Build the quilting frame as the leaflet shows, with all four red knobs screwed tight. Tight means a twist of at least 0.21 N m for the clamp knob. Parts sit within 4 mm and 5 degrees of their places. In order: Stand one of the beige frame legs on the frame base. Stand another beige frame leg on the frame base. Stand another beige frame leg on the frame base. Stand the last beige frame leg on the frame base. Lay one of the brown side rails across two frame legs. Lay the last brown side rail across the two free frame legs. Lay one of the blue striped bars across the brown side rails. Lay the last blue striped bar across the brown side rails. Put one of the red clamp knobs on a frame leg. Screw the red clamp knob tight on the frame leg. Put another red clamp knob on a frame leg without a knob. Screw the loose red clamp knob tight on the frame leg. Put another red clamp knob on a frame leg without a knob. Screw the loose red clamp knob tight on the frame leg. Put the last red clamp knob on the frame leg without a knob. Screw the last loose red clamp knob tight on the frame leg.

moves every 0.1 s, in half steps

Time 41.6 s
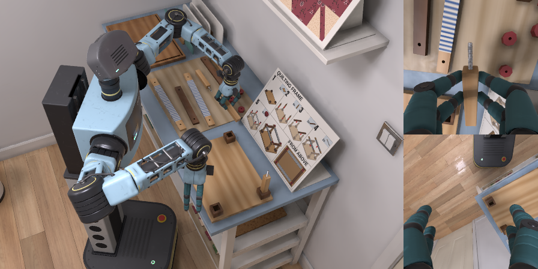C550 R501781432500600500512500599112t519434631i519566631m481566631r481434631e438727389 L534832575491599509581502558015t518515629i519484630m481485631r481516630e479762620

L450448384552418544500e625460391
L447452374543416549500e616470378
L444456365536416554500e598484378
L443462357526414557500e579500386
L444466351520412557500e561518400
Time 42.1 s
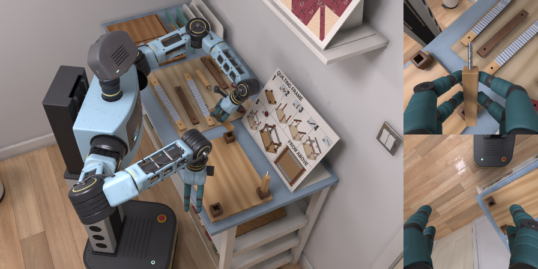C550 R501781431500600500512500599112t519434631i519566631m481566631r481434631e438727389 L522823548447583517533501595015t518515629i519484630m481485631r481516630e502757597

L448470347510412557500e545532420
L453474344502410555500e530538443
L459478345494408554500
L465482343489404549500
L473486346483402546500
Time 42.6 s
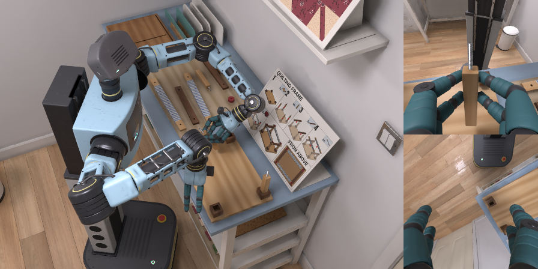C550 R501781431500600500512500599112t519434631i519566631m481566631r481434631e438727389 L513818514422557474468501595015t518515629i519484630m481485631r481516630e508764585

L479490347477400542500
L488492352474400535500t501473485i500543467m500543465e486532533
L496494357471398529500e487518531
L507498364469396523500e489504525
L514504373472394517500e490524519
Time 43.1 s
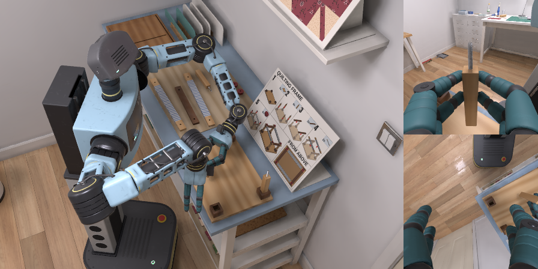C550 R501781431500600500512500599112t519434631i519566631m481566631r481434631e438727389 L512816481451530418414501551015t519515629i519484630m481485630r481516630e507769589

L521510386475394511500e486562517
L521514398479396506500
L520518412484400502500
L520518428490406501500
L522516450492418501500e404706457
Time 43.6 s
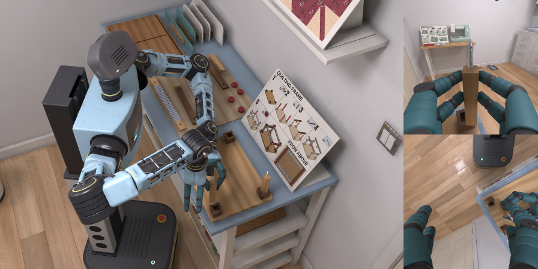C550 R501781431500600500512500599112t519434631i519566631m481566631r481434631e438727389 L517818459515517403401501485015t519515629i519484630m481485630r481516630e501794589

L522512468494432499500e405664447
L516508484494454499500
hold
hold
hold
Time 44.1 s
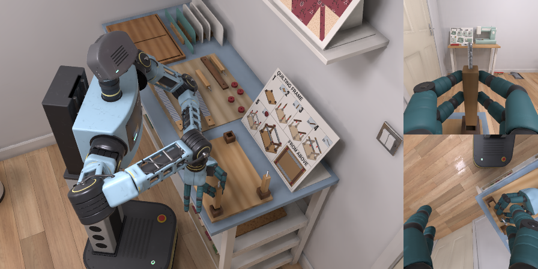C550 R501781431500600500512500599112t519434631i519566631m481566631r481434631e438727389 L520820456539515409408500461015t519515629i519484630m481485630r481516630e488815582

hold
L498498502
hold
hold
L498498504
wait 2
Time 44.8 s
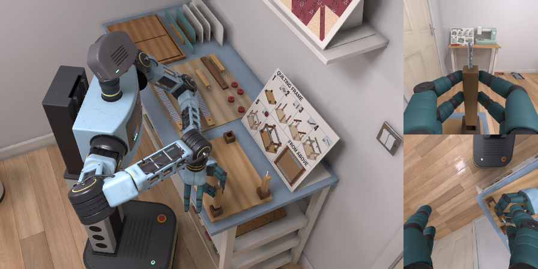C550 R501781431500600500512500599112t519434631i519566631m481566631r481434631e438727389 L520819456539514409408500460015t519515629i519484630m481485630r481516630e488816582

hold
L498506502
L498512502502500498500
L498518502
L496520502502500496500
L496522502t499473486i501543466m501543465r501458468
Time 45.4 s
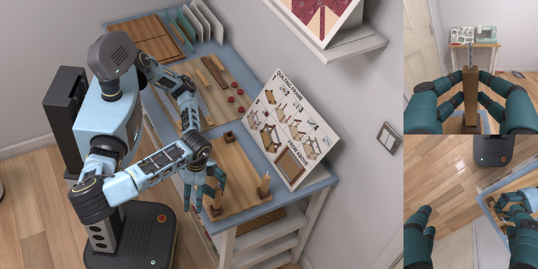C550 R501781431500600500512500599112t519434631i519566631m481566631r481434631e438727389 L520822456539515409408501460015t519515629i519484630m481485630r481516630e486817582

L498526502
L498532502
L500536502
L498536502
L498532502
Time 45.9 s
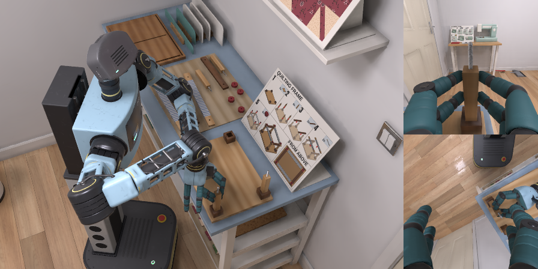C550 R501781431500600500512500599112t519434631i519566631m481566631r481434631e438727389 L520829456540515409408502460015t518515630i519484630m481485630r481516630e483820581

L498522504
hold
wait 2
Lt500479490i501535477m501536476r501465478
Lt500493498i500513495m500514495r500487495
Lt500501500i500499500m500499500r500501500
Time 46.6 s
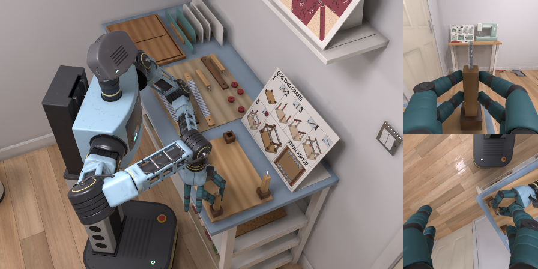C550 R501781431500600500512500599112t519434631i519566631m481566631r481434631e438727389 L520831456540515409408502460016t519516630i519484630m481484631r481517630e481822581

Lt500503500i500497500m500497500r500503500
Lt500505500i500495500m500495500r500505500
Lt500513501i500488500m500487500r500512500
Li500488500
Lt500508501i500492500m500491500
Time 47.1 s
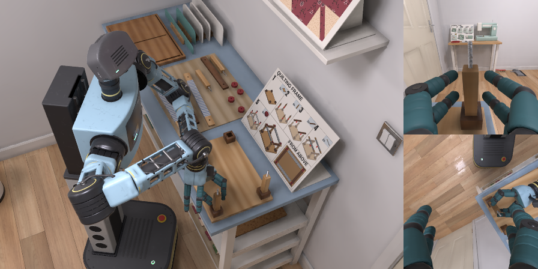C550 R501781431500600500512500599112t519434631i519566631m481566631r481434631e438727389 L520832456540515409408502460038t519527631i519473631m481474631r481527631e481822581

hold
hold
L498498502
L495494510
L490488521
L484482536
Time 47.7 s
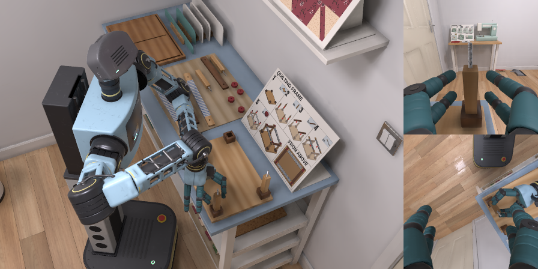C550 R501781431500600500512500599112t519434631i519566631m481566631r481434631e438727389 L519831458540515409408502460043t519530631i519470631m481470631r481530631e481821582

L479476548
L476474552
L479476548e493480547
L484482532
hold
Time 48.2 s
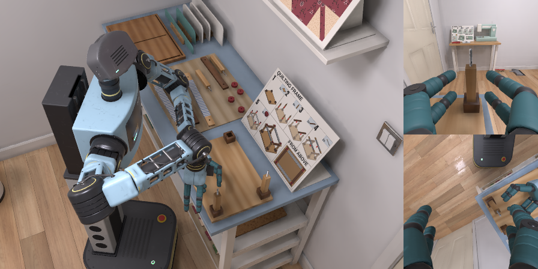C550 R501781431500600500512500599112t519434631i519566631m481566631r481434631e438727389 L515826467540515410408502460043t519530631i519470631m481470631r481530631e479818592

hold
hold
hold
hold
B498503500
B492511500
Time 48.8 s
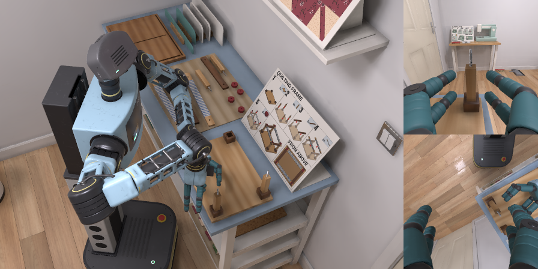C550 R501781431500600500512500599112t519434631i519566631m481566631r481434631e438727389 L515826467540515409408502460043t519530631i519470631m481470631r481530631e479818593

B484523500
B476535500
B470544500
B466549500
B464551500
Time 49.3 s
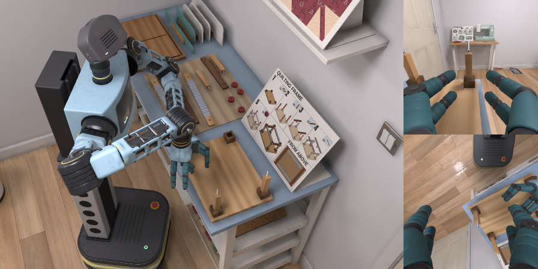C550 R489781455500600500512500599112t519434631i519566631m481566631r481434631e427726409 L503826491540515409408502460043t519530631i519470631m481470631r481530631e468817612

B465549500
B469544500
B475536500
B482526500
B491513500
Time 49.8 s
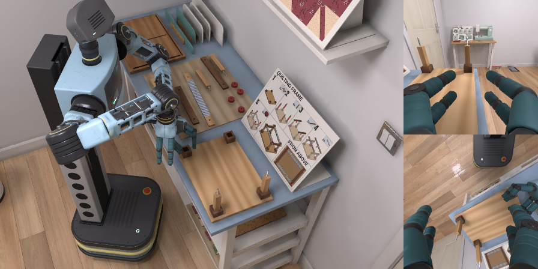C550 R478780476500600500512500599112t519434631i519566631m481566631r481434631e415727431 L492826511540515409408502460043t519530631i519470631m481470631r481530631e456817634

hold
hold
hold
hold
hold
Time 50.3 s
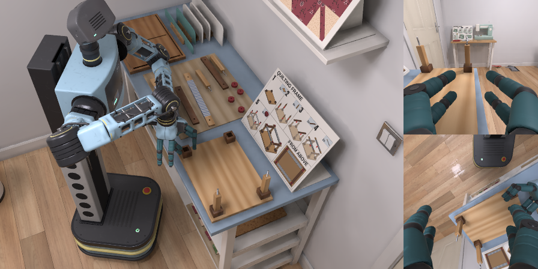C550 R479781474500600500512500599112t519434631i519566631m481566631r481434631e415727432 L493826510540515409408502460043t519530631i519470631m481470631r481530631e456818635

hold
hold
hold
L513496528511500505500
L526494561525500511500
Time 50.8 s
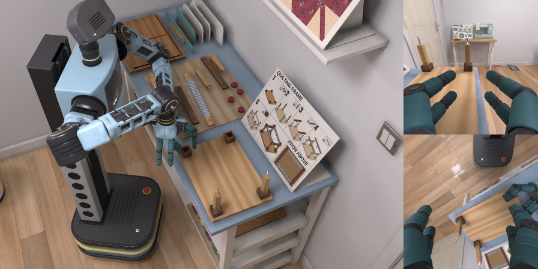C550 R478781474500600500512500599112t519434631i519566631m481566631r481434631e415727432 L494826512539518410408502460043t519530631i519470631m481470631r481530631e457817636

L543492601538498516500
L553494626546498521500
L557496641550498524500e535320586
L556496647550498524500
L554498651548498521500
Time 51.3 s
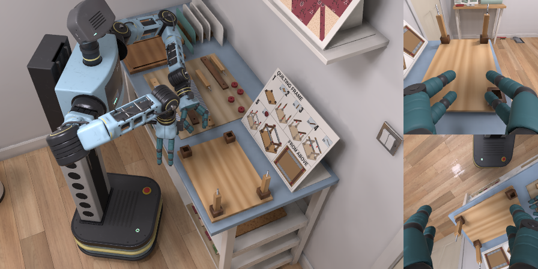C550 R479781475500600500512500599112t519434631i519566631m481566631r481434631e415727432 L504826539536551422408502460044t519530631i519470631m481470631r481530631e466786653

L552500651546498521500
L548502652542498521500
L544504650540498520500
L540508649540500520500
L538510649540500520500
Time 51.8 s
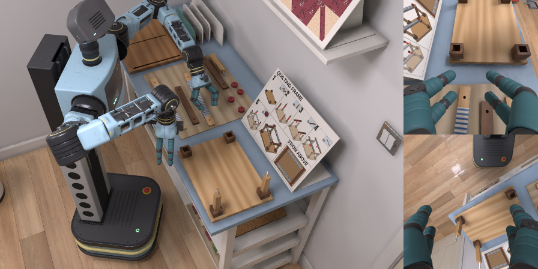C550 R478781475500600500512500599112t519434631i519566631m481566631r481434631e415727432 L513828568529574439409502459044t519530631i519470631m481470631r481530631e456769663

L538512651538500520500
L538512651538498518500
L536512653538498518500e487488507
Re502494502 L534514653538498518500e496488502
L531514654538498518500
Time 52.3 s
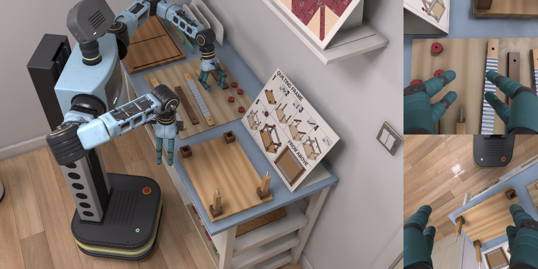C550 R478781475500600500512500599112t519434631i519566631m481566631r481434631e415726432 L522831603517592464409500458044t519530631i519470631m481470631r481530631e450767666

L529516654538498518500
L527516654540498518500
L526516652540498518500
L524518647540498518500
Re502500502 L523516643538498516500e530494483
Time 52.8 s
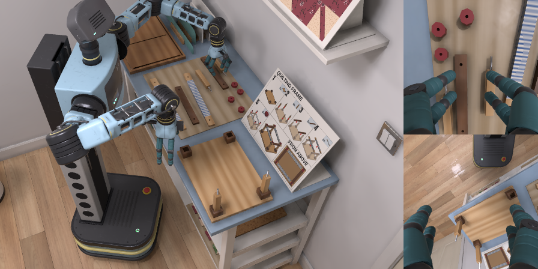C550 R478781475500600500512500599112t519434631i519566631m481566631r481434631e415726432 L528835636504599489410499457044t519530631i519470631m481470631r481530631e453767665

L519516635536498516500
L517514625535498514500
L513512606531500513500
L509510585525500511500
L504506555517500506500
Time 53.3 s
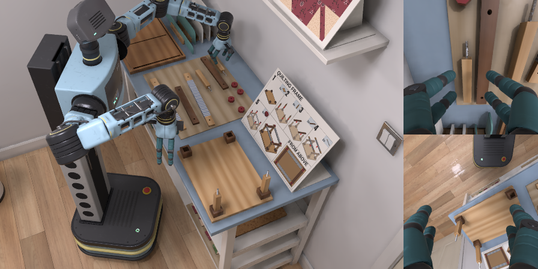C550 R479781475500600500512500599112t519434631i519566631m481566631r481434631e415726432 L531838659494599509410499456044t519530631i519470631m481470631r481530631e459767662

hold
hold
hold
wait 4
L498500498
hold
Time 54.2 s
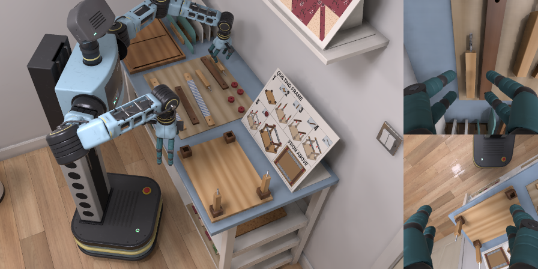C550 R478781475500600500512500599112t519434631i519566631m481566631r481434631e415726432 L531838661494599513410500456044t519530631i519470631m481470631r481530631e459767661

hold
L498498498
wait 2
L500516498t500495500i500505500m500505500r500490500
L500536498
L502552498t500495500m500505500r500496500
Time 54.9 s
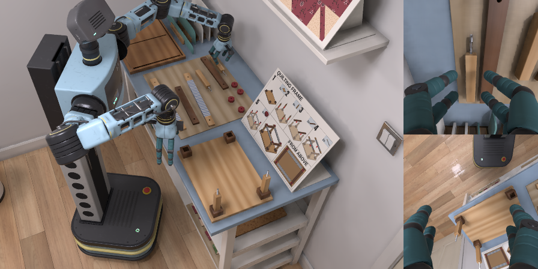C550 R478781475500600500512500599112t519434631i519566631m481566631r481434631e415726432 L531842661494599513410500456036t519526631i519474631m481473631r481523631e460768661

L502556498t500495500i500504500m500505500r500496500
L500550500t500495500i500504500m500505500
L498542500i500504500m500505500
L498528500t500493498i500510498m500510498r500490498
L500518500t500499500i500502500m500502500r500499500
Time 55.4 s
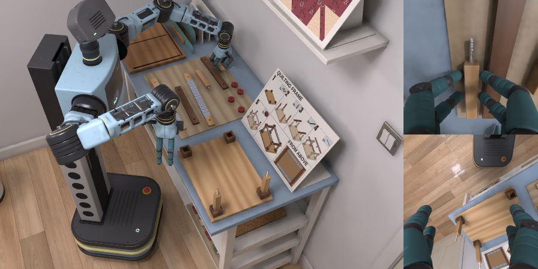C550 R478781475500600500512500599112t519434631i519566631m481566631r481434631e415726432 L532851661494599513410500456025t519520631i519479631m481480631r481520631e463771659

L502510500
L502506500t500503501i500498501m500497501r500504501
L502506500r500503501
L502506500t500501500r500501500
hold
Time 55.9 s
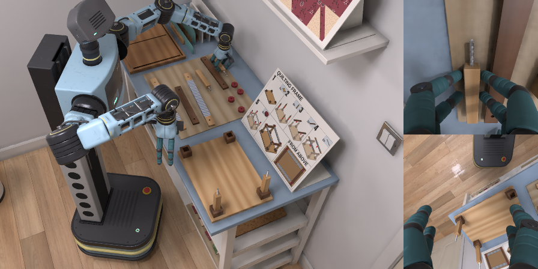C550 R479781475500600500512500599112t519434631i519566631m481566631r481434631e415726432 L532854661494599512410500456025t519521631i519479631m481480631r481521631e464772658

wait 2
Lt500495500i500505500m500505500r500495500
hold
Lt500495500i500505500m500505500
Lt500499500i500501500m500501500r500499500
Lt500487495i500520492m500519492r500481492
Lt500476487i500536478m500536478r500464479
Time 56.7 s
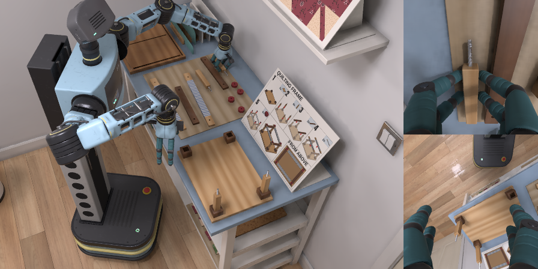C550 R478781475500600500512500599112t519434631i519566631m481566631r481434631e415726432 L533854661494599513410500456018t519517631i519483631m481483631r481518631e464772658

Lt500468480i500545465m500545465r500455466
Lm500544466r500456467
Lt500470482i500544466r500457468
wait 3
L498496500
L498492500
L498486500
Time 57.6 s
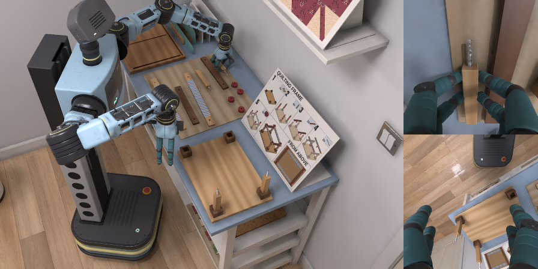C550 R478781475500600500512500599112t519434631i519566631m481566631r481434631e415726432 L533853661494599513410500456015t519515630i519484631m481485631r481516630e464772658

L496464498e500480504
L496440498e495474508
L498420498
L498418500
L498440500
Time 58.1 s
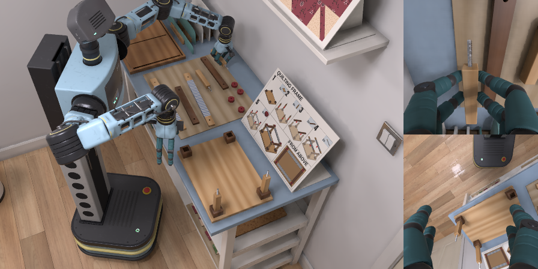C550 R478781475500600500512500599112t519434631i519566631m481566631r481434631e415726432 L533842661494599513410500456015t519515630i519484631m481485631r481516630e461767660

hold
hold
hold
hold
hold
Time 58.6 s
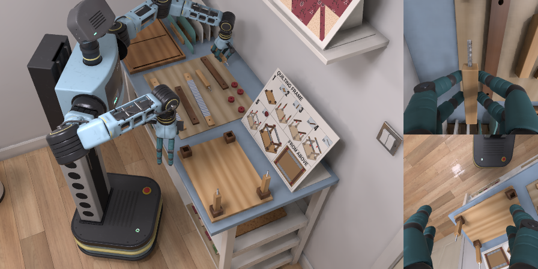C550 R479781475500600500512500599112t519434631i519566631m481566631r481434631e415726432 L533838661494599512410500456015t519515630i519484631m481485631r481516630e461767660

L501490468490500495500
L507482436479500490500
L511474397468500484500
L514468375460500482500
L514466357456500479500
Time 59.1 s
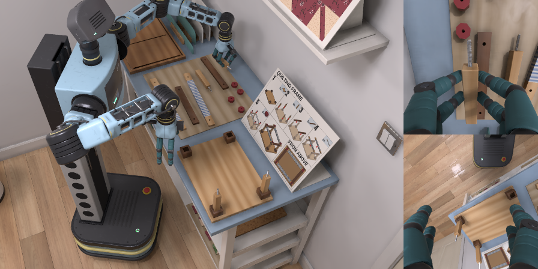C550 R478781475500600500512500599112t519434631i519566631m481566631r481434631e415726432 L535834644503600495410500456015t519515630i519484631m481485631r481516630e459766661

L512464350454502479500e491498505
Re502504498 L511466348452502479500e496498504
L509466348452502479500e498500502
L509468346450502478500e500506500
L507468346450502476500e504508498
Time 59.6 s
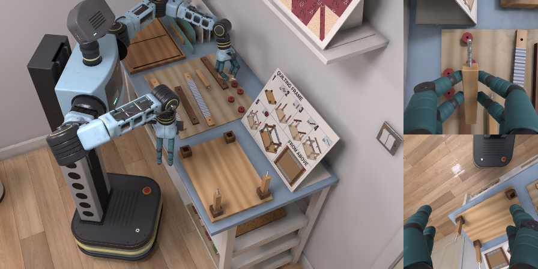C550 R478781475500600500512500599112t519434631i519566631m481566631r481434631e415727432 L538828612517591462409500458015t519515630i519484631m481485631r481516630e458767662

L505470348448500476500
L501472347448500476500
L499476347446502476500
L497478345444502476500
L493482344441502473500t500471483i500544465m500544465
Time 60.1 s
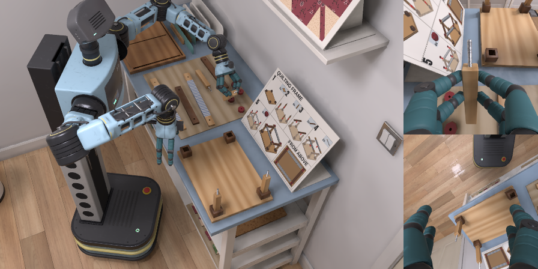C550 R478781475500600500512500599112t519434631i519566631m481566631r481434631e415727432 L539822579530567433409500459015t519515630i519484631m481485631r481516630e461770660

L491484346439502473500
L486490352435502471500
L485496362435502471500
L484502388441500473500
L487504416452498479500
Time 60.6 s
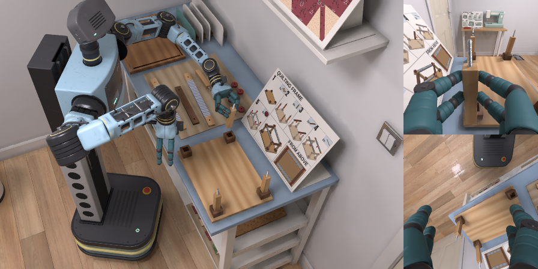C550 R479781475500600500512500599112t519434631i519566631m481566631r481434631e415727432 L537820549537526411408500461015t519515630i519484631m481485631r481516630e465788653

L491504455467496486500
hold
hold
hold
L498500500
